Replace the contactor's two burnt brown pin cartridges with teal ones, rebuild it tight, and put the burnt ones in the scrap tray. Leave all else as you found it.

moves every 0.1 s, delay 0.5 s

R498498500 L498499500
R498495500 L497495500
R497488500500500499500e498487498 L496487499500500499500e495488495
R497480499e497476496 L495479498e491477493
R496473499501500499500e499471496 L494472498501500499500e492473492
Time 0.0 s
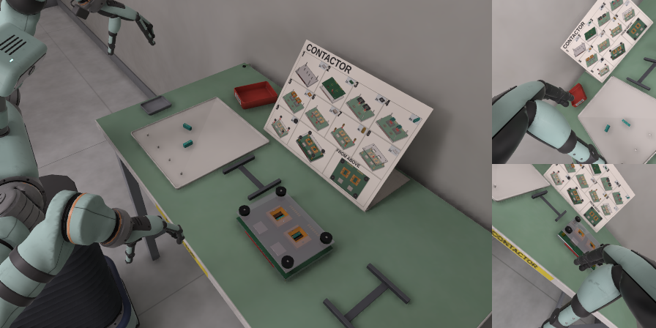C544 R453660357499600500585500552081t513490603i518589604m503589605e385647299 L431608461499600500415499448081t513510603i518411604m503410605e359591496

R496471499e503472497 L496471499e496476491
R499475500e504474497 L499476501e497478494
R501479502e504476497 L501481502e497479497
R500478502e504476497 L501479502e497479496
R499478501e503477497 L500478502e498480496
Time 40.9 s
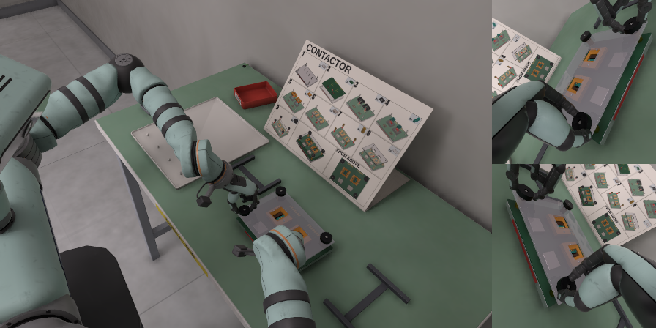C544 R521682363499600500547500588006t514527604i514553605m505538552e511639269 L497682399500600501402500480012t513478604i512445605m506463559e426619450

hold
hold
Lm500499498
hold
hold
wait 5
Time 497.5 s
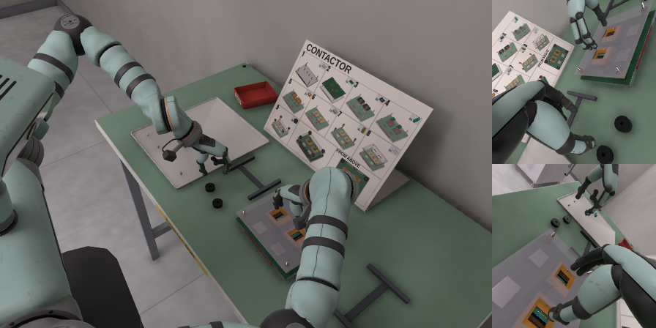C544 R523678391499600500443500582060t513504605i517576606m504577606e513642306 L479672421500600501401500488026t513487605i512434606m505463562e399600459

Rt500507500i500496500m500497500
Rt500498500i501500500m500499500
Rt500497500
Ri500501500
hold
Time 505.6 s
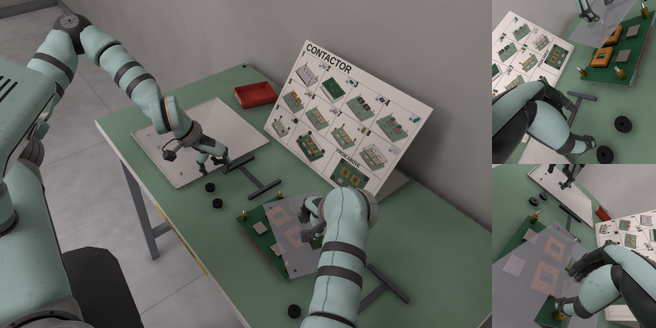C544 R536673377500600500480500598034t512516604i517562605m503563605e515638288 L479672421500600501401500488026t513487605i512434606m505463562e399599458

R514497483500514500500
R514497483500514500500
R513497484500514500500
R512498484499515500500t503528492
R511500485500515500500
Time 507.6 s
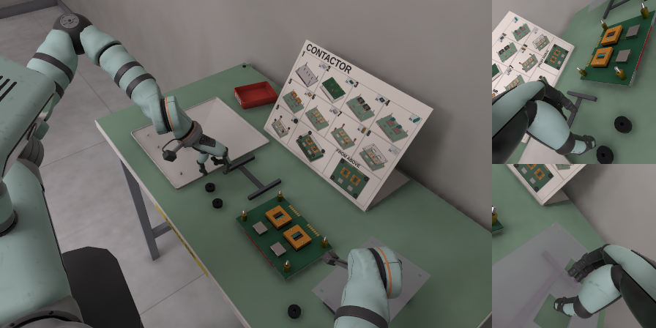C544 R564677346499600500577500564034t512515604i517562605m503562605e511629265 L479672421500600501401500488026t513487605i512434606m505463562e399599458

R498504499
hold
hold
hold
hold
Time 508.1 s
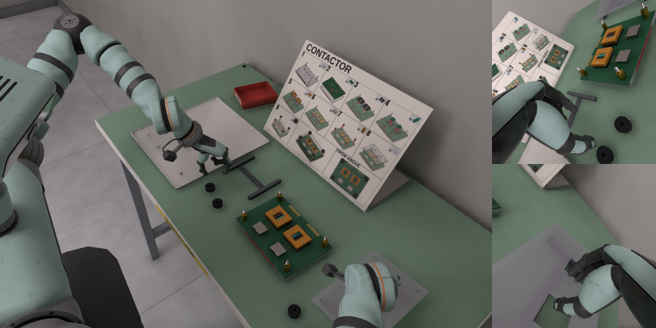C544 R565688345499600500579501561034t513515604i517562605m503562605e511634266 L479672421500600501401500488026t513487605i512434606m505463562e399599458

hold
R498498501
hold
hold
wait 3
R499499500t501528491
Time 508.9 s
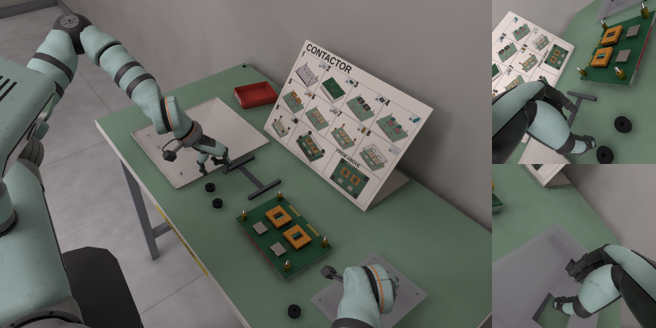C544 R565689345499600500579501561034t514516604i517562605m503562605e511635266 L479672421500600501401500488026t513487605i512434606m505463562e399599458

R499500500
R499501500
R498501500
R498501499
R499501499
R499501500
R499502500
R499502500
R498501500
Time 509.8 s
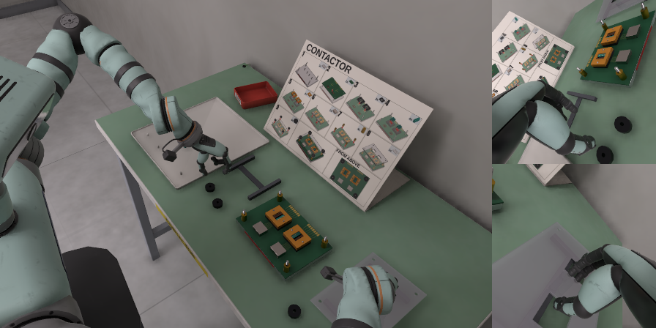C544 R565690345499600500579501561034t513516604i517562605m503562605e511636266 L479672421500600501401500488026t513487605i512434606m505463562e399599458

R498500500
hold
R499501500
hold
R499498500
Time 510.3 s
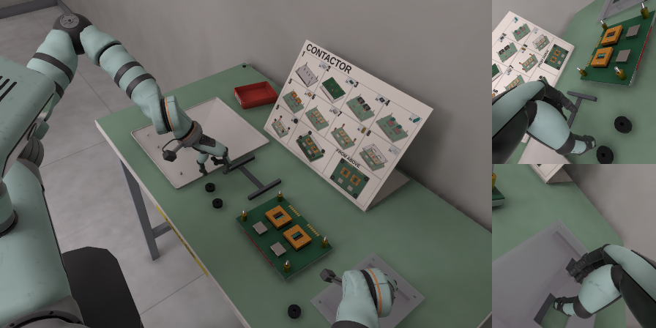C544 R565692345499600500579501561034t513516604i517562605m503562605e511637266 L479672421500600501401500488026t513487605i512434606m505463562e399599458

hold
hold
hold
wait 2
Rt502521495i500486497m501492498
Rt500507499i500495499m500497499
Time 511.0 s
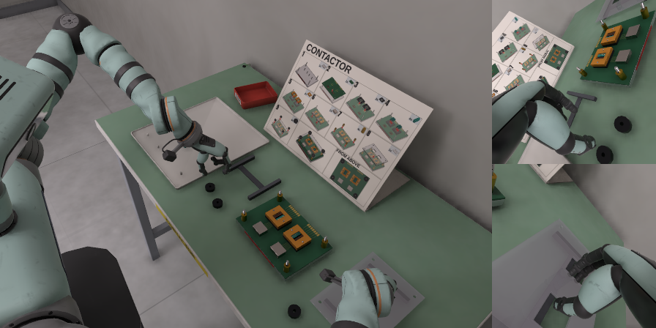C544 R565692345499600500579501561034t512516604i517562605m503562605e511637266 L479672421500600501401500488026t513487605i512434606m505463562e399599458

Rt500499500i500501500m500501500
Rt500499500
Rt500499500i500502500m500502500
Rt500498500i500502500m500502500
Rt500494500i500506500m500506500
Rt500491500i500509500m500509500
Rt500494500i500507500m500506500
Ri500503500
hold
Rt500501500
hold
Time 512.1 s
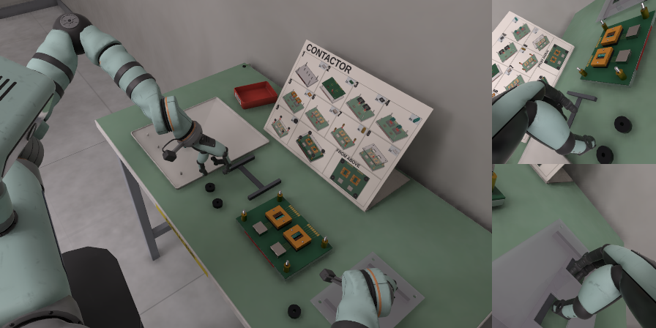C544 R565692345499600500579501561045t512510605i518568605m503568605e511637266 L479672421500600501401500488026t513487605i512434606m505463562e399599458

hold
R498491500
R498483500
R497474500
R495468502
R488473510500501500500
R480481520
R476487525500501500500
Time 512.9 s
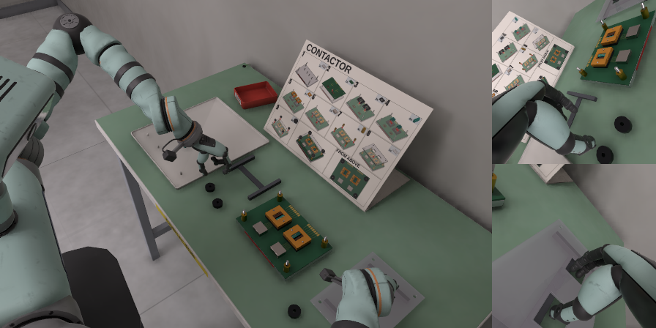C544 R565691345499600500579501561054t512506605i518572605m503572605e511636266 L479672421500600501401500488026t513487605i512434606m505463562e399599458

R474489527500502500500
R473490528500502500500
R473492528500502500500
R473494528
R473496529
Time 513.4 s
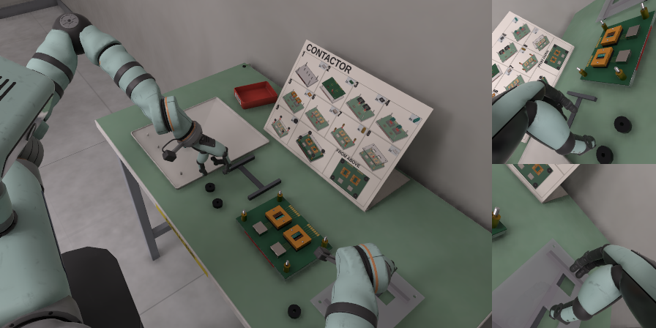C544 R558677351499600500580501560053t512506605i518572605m503572605e512630269 L479672421500600501401500488026t513487605i512434606m505463562e399599458

R472498529500500500500
R472500528
R473501527
R474503526
R481509519
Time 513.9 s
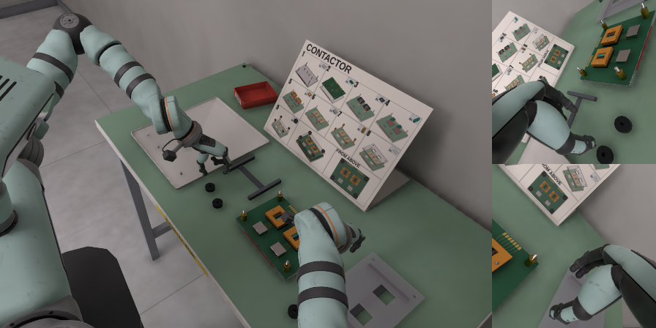C544 R545674365499600500582500557053t512506605i518572605m503572605e514629278 L479672421500600501401500488026t513487605i512434606m505463562e399599458

R490515510
R496515503
R498511499
R499505498
hold
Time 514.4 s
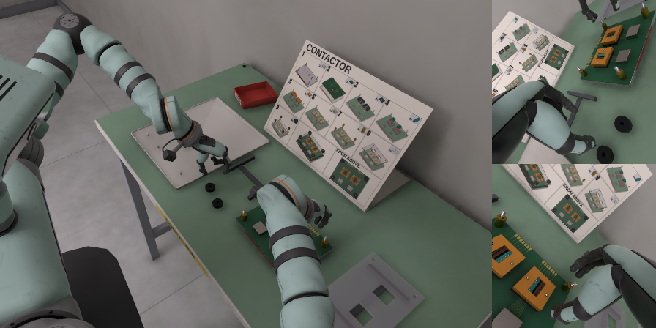C544 R530676382499600500582500557053t512506605i518572605m503572605e515631294 L479672421500600501401500488026t513487605i512434606m505463562e399599458

hold
hold
hold
hold
R500499499
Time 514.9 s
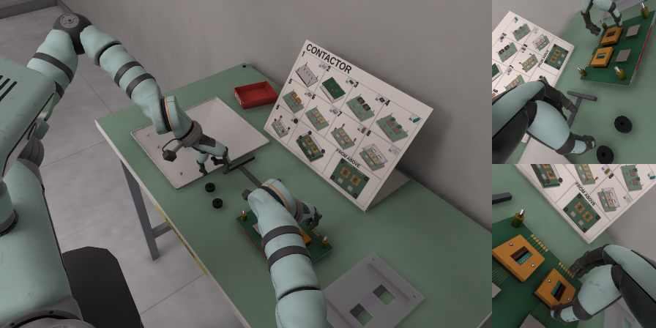C544 R528682383499600500582501557053t512506605i518572605m503572605e515635295 L479672421500600501401500488026t513487605i512434606m505463562e399599458

hold
hold
R499498499
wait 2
R499501500
R499503500
R499505499
R499505499
R498506500
R498506500
R499505500
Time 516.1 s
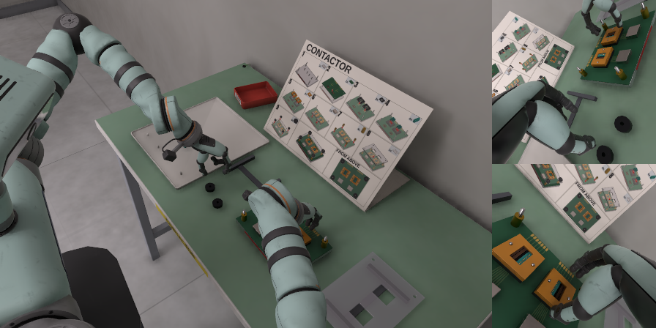C544 R528683383499600500582501557053t512506605i518572605m503572605e515635295 L479672421500600501401500488026t513487605i512434606m505463562e399599458

R499503499e500500502
hold
R499499499
hold
hold
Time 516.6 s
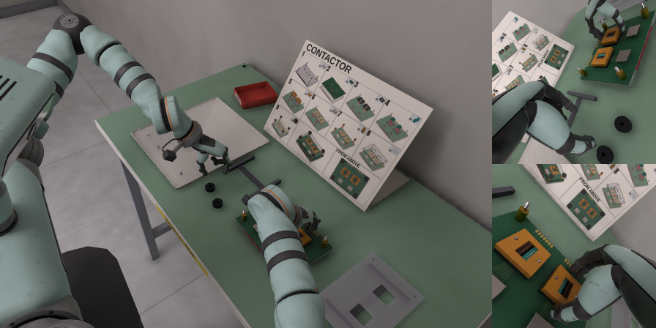C544 R528686384499600500582501557053t512506605i518572605m503572605e515637295 L479672421500600501401500488026t513487605i512434606m505463562e399599458

Rt500503500i500498500m500497500
Rt500505500i500496500m500495500
Ri500496500m500495500
Rt500504500i500495500m500495500
Rt500504500i500495500m500495500
Rt500504500i500495500m500499500
Rt501500500i500500499
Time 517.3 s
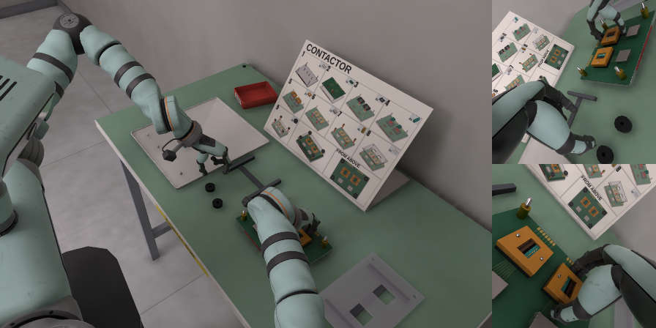C544 R528688384499600500582501557053t512507605i518572605m503572605e515637295 L479672421500600501401500488026t513487605i512434606m505463562e399599458

Rt501507499i500496499m500497499
Rt501514498i500490499m500494499
Rt501520496i500486498m500492498
Rm500492498
Rt501520496i499486498m500491498
hold
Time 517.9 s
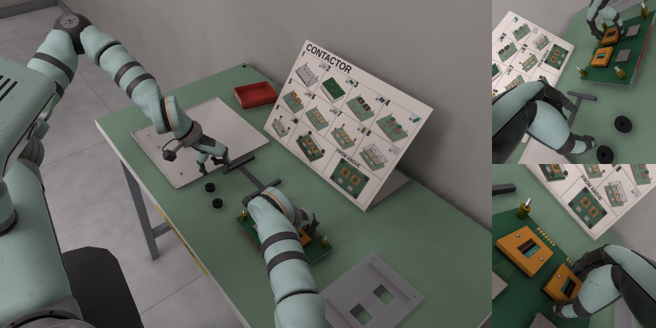C544 R528688384499600500582501557042t513512605i518567605m503567606e515637295 L479672421500600501401500488026t513487605i512434606m505463562e399599458

hold
R499498499i500486497
R499497499
hold
R499496500
R498495500
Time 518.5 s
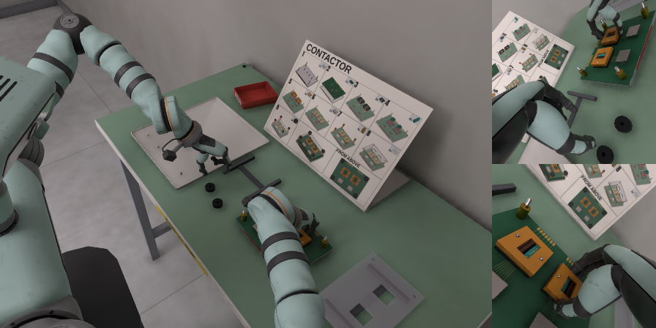C544 R528688384499600500582501557039t513514604i517565605m503565605e515637295 L479672421500600501401500488026t513487605i512434606m505463562e399599458

R498495499
R499495499
R499495499
R498495499
R498495499
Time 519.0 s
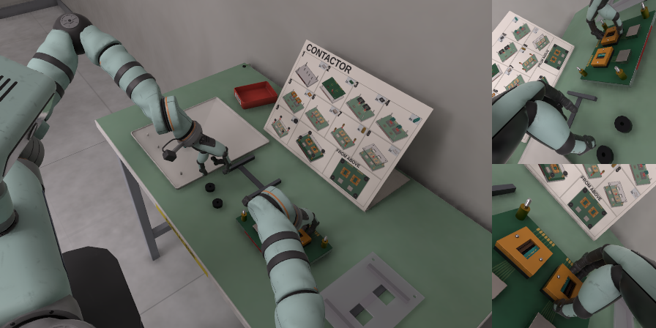C544 R528687384499600500582501557039t512514604i518565605m503565605e515637296 L479672421500600501401500488026t513487605i512434606m505463562e399599458

R498495499
R498495499
R498495499
R499496499
R500497499
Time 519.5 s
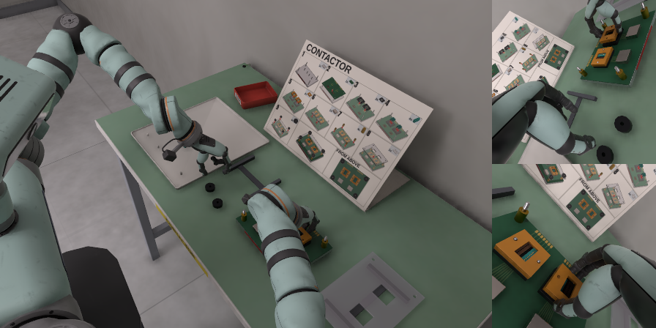C544 R528686384499600500582500557039t512514604i518565605m503565605e515636296 L479672421500600501401500488026t513487605i512434606m505463562e399599458

hold
hold
R499498499
hold
hold
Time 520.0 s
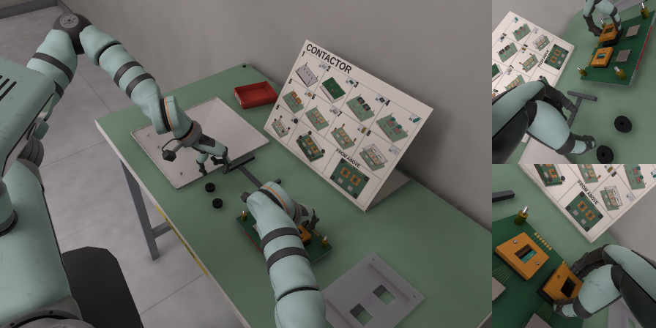C544 R528684384499600500582501557039t513514605i518564605m503565605e515635295 L479672421500600501401500488026t513487605i512434606m505463562e399599458

hold
R499492499
R499485499
R500480498500499500500
R502479495500497500500
R507485490500492500500
R511492485500487500500
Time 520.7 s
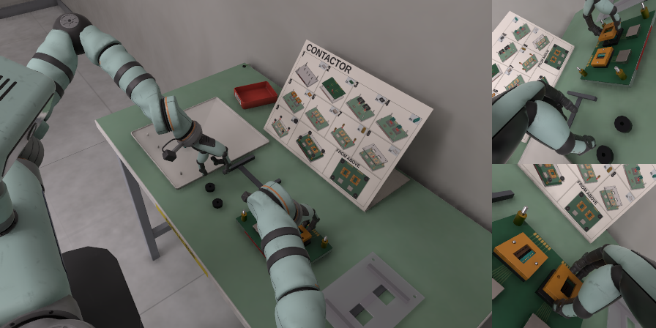C544 R528683384499600500582501557039t513514605i518564605m503565605e515635295 L479672421500600501401500488026t513487605i512434606m505463562e399599458

R513496483500485500500
R514497482500484500500
R514498482500484500500
R514498482500484500500
R513498481500484500500
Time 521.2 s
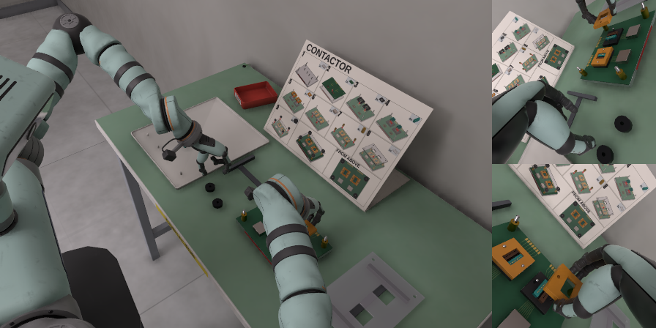C544 R530675381499600500576501564039t513513605i518564605m503565605e515630292 L479672421500600501401500488026t513487605i512434606m505463562e399599458

R513498481500484500500
R514499481500485500500
R514498482500485500500
R513498483500484500500
R512499484500484500500
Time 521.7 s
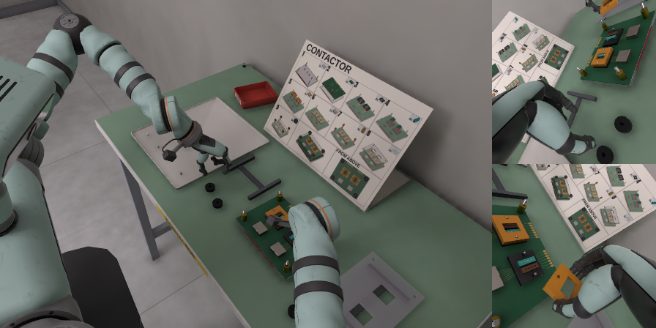C544 R539674371499600500553501585039t513514605i518564605m503565605e514632279 L479672421500600501401500488026t513487605i512434606m505463562e399599458

R510501486500484500500
R508503489500484500500
R507503491500484500500
R507503492500484499500
R507503491500484499500
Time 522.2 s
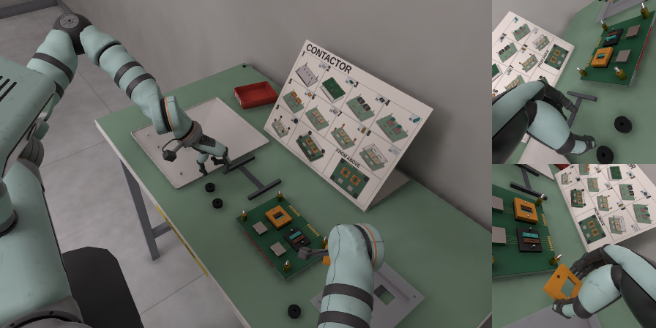C544 R547674361499600500526501597039t513514605i518564605m503565605e513634272 L479672421500600501401500488026t513487605i512434606m505463562e399599458

R507503491500484500500
R506502492500486500500
R505502493499488500500
R504501495499491499500
R502500497500495499500
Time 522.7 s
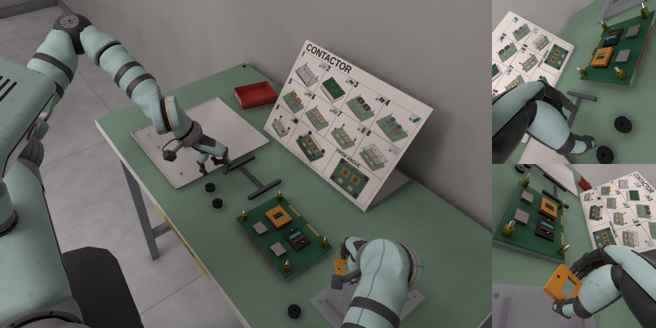C544 R552677356499600500495500600039t513514605i518564605m503565605e513638273 L479672421500600501401500488026t513487605i512434606m505463562e399599458

R500499498500498500500
hold
hold
hold
hold
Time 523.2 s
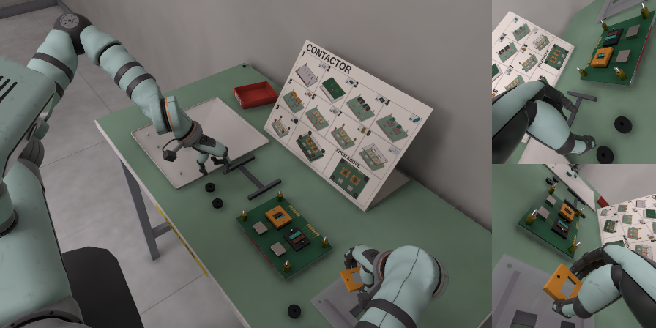C544 R556679352500600500472500596039t513514605i518564605m503565605e513640278 L479672421500600501401500488026t513487605i512434606m505463562e399599458

hold
R498498501
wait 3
L505498496500498500500t500501500i500499500
L511498491500496500500
L517499485500495500500
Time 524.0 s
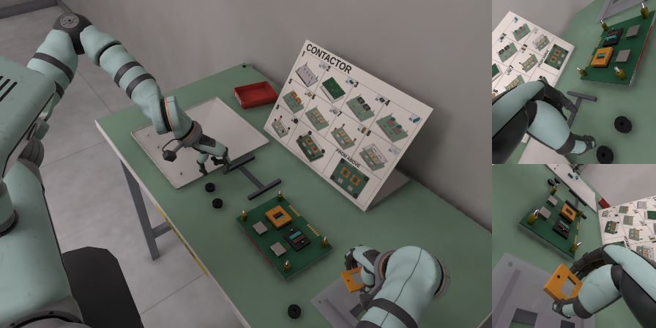C544 R555679352499600500471500596039t513514605i518564605m503565605e513640279 L479672421500600501401500488026t513487605i512434606m505463562e399599458

L523500481500493500500
L526500479500492500500
L528499478500491499500
Rt500521495m501492498 L528498478500491499500
L528497479500492499500
L528497479500492499500
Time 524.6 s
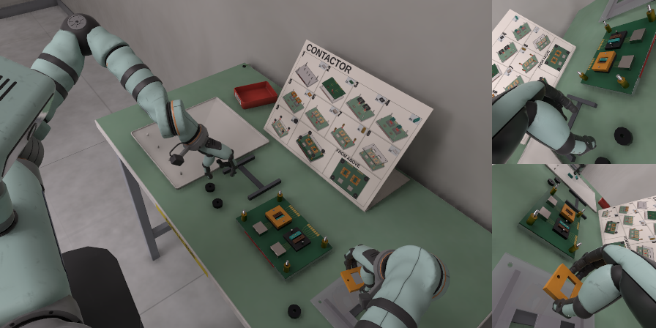C544 R555679352499600500471500596039t513514605i518564605m503565605e514640279 L485672417499600501402499482027t513488605i512434606m505463562e410598454

L527498479500491499500e530501469
Re501498503 L528498479500491499500
L528499478500492499500
Rt503521495 L527500477500492499500
L526505477500492499500
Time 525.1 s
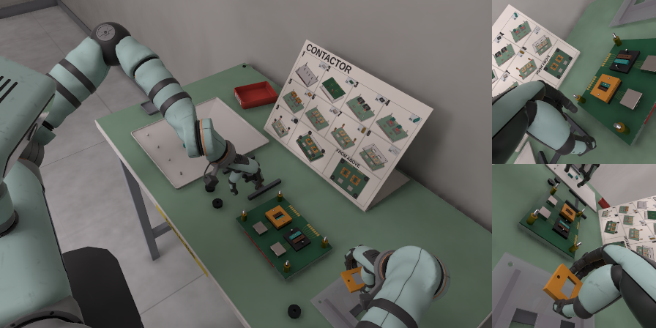C544 R556679352499600500471500596039t512514604i518564605m504565605e514640279 L500672406499600501405499467027t513488605i512433606m505463562e425598443

L525506478500493499500
L523507478500494499500
L518509483500496499500
L512512489500497499500
L506511495
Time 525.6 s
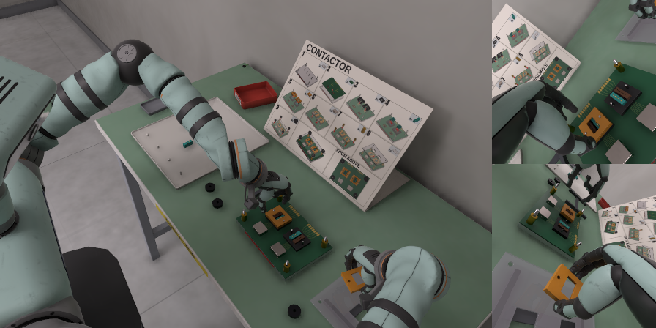C544 R556679352499600500471500596039t511514604i518564605m504565605e514639279 L516673394499600500412499452027t513488605i512433606m505463562e441600426

R498498500 L501509499
L499504501
hold
hold
hold
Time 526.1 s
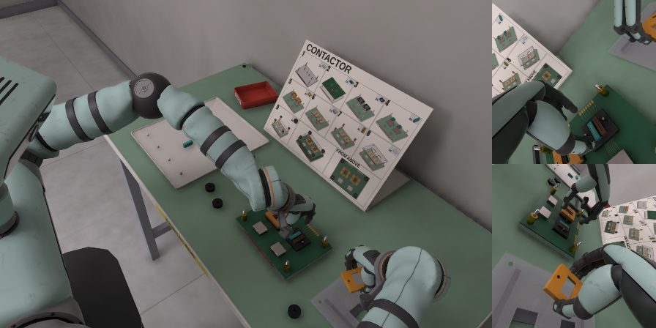C544 R556679352499600500471500596039t512514604i518564605m504565605e514639279 L529679383498600500418499443027t513488605i512433606m505463562e450610409

hold
hold
L497498502
hold
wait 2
Li500499500
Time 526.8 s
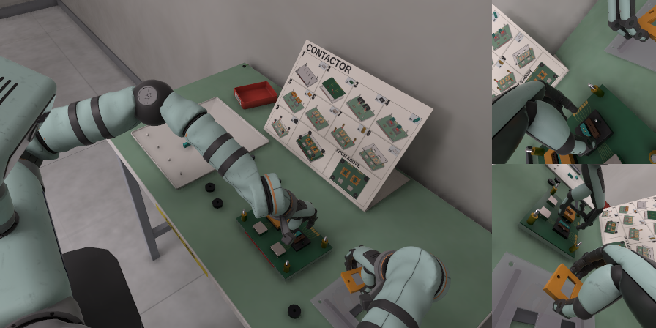C544 R556679352499600500471500596039t512514604i518564605m504565605e514639278 L529681383499600500418499443027t513488605i512433606m505463562e451611409

Rt503521495 Lt500505501i500493501
Lt500513501i500485500
Lt500519499i500481498
Lt500517498i500485497
hold
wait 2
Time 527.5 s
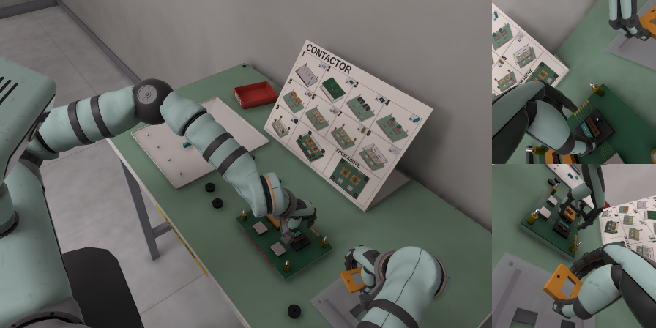C544 R556679352499600500471500596039t513514604i518564605m504565605e514639279 L529681383499600500418499443032t512491605i512429606m505463562e450611410

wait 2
L499499500t500495501i500510499
L499500500t500491500i500516491
L499501499t500489495i500516487
L498501499t500487488i501511489
L498502500t500489487i500503495
L498502500t501490491i501504499
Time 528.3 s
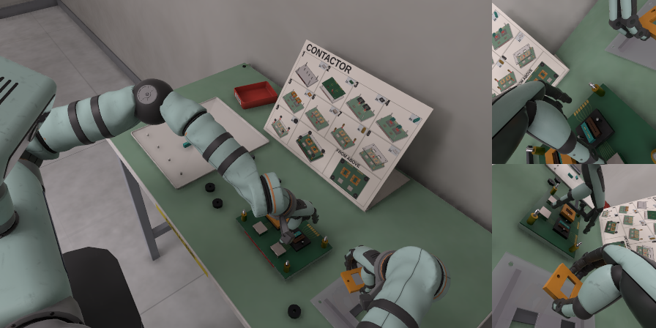C544 R556679352499600500471500596038t513514604i518564605m504565605e514639279 L529681383499600500418499443060t512510603i512411604m505463562e450611410

L498502499t500496496
L498501499t500497499
L499500500t500498499
L499500500t500495499i500503499m500500499
Lt500499500i500501500m500500501
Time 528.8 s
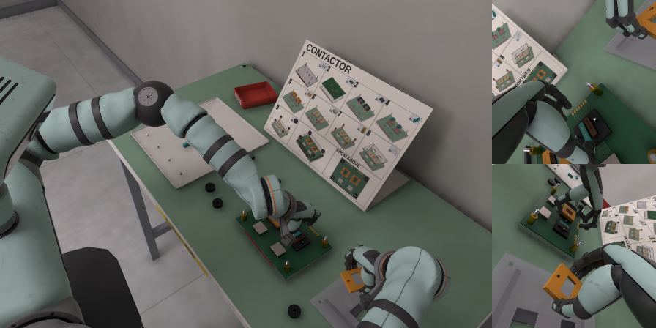C544 R556679352499600500471500596038t513514604i518564605m504565605e514639279 L529683383499600500418499443032t513492593i513432592m505463562e451612409

hold
Li500499500
hold
Lt500498500i500501500
L498500500t500499500i500502500m500500499
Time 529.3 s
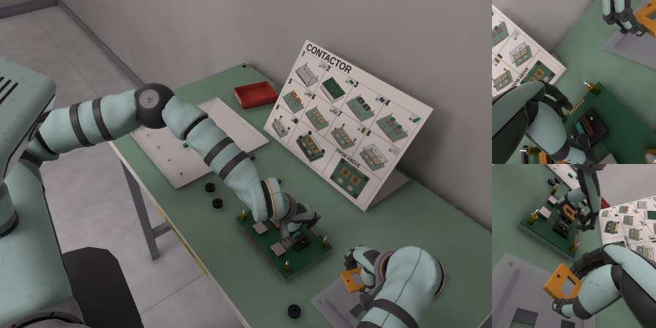C544 R556679352499600500471500596038t513514604i518564605m504565605e514639279 L529684383499600500418499443025t513486590i514435591m505463562e451613409

L498501500t500496499i500505499m500500498
L498502500t500499500i500501500m501500500
Rt501521496 L498504501t500496499i500503499m500500499
L498505501t501500500i500498500m500500501
L499504500
L499503500
L499503501t500501500i500499501
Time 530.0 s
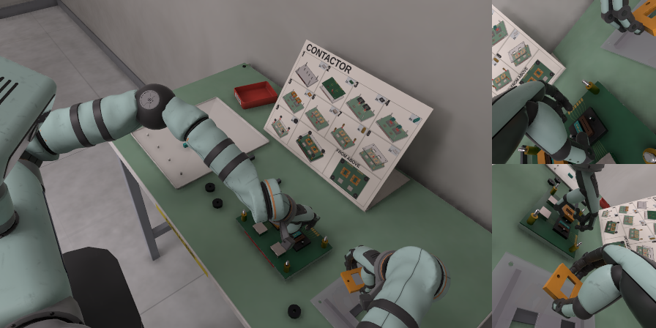C544 R556679352499600500471500596038t513514604i518564605m504565605e514639279 L529685382499600500418499443022t513485591i514438591m505463562e451613409

L499502501
L498501501
hold
hold
hold
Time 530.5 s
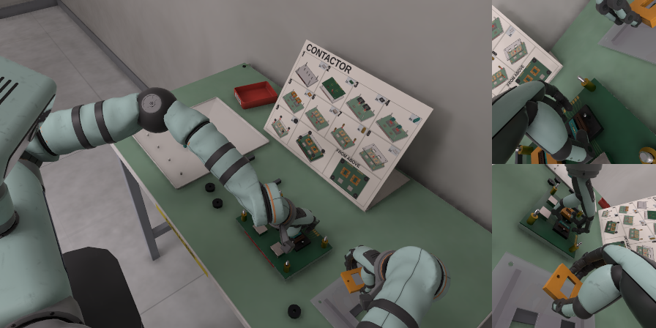C544 R556679352499600500471500596039t513513604i518564605m504565605e514639279 L529688383499600500418499443021t514484590i514437591m505463562e452615409

L499499500
hold
L498500500
L498500500
L498500500
L498500500
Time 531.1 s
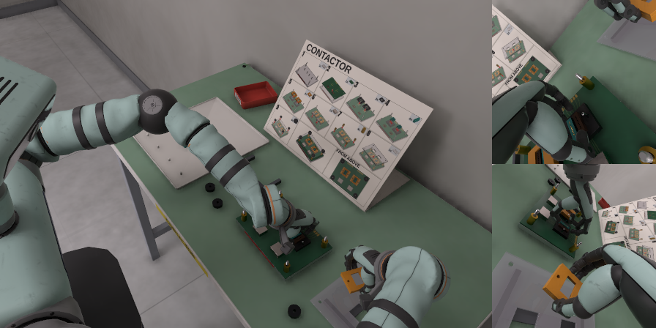C544 R556679352499600500471500596039t513513604i518564605m504565605e514639279 L529689383499600500418499443022t514484590i514437592m505463562e452616409

L498500500
L498500500
L499501500
L499501501
L498501501
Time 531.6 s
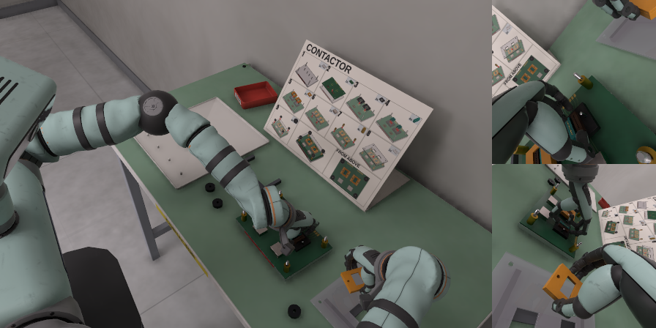C544 R556679352499600500471500596039t513513604i518564605m504565605e514639279 L529690383499600500418499443022t514484590i514437592m505463562e452617409

hold
L498498500
hold
Li499500500
hold
Rt500521495
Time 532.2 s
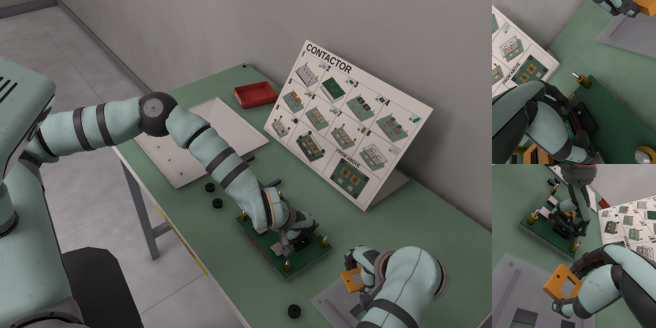C544 R555679352499600500471500596039t513513604i518564605m504565605e514639279 L529691383499600500418500443021t514484590i514437591m505463562e452617408

hold
Lt500495500i500505500
hold
hold
Lt500499500i500502500
Li500502499
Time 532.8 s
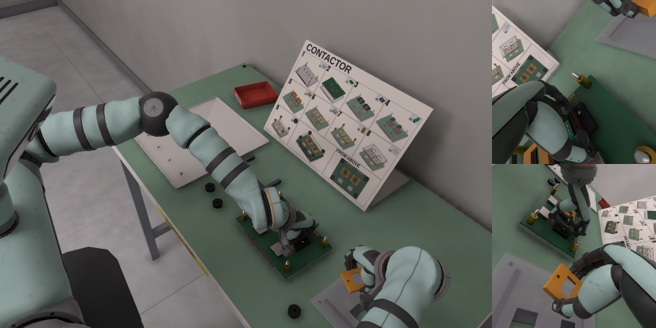C544 R556679352499600500471500596039t513513604i518564605m504565605e514639279 L529691383499600500418499443022t514484590i514437591m505463562e452617408

L498499501t500497499i501505498m500500497
L498500501t500494498i501507497
hold
Lt501493498i501508498m500500497
hold
Rt503521495i499487498m499492498 L499500500m500500497
Lm500500497
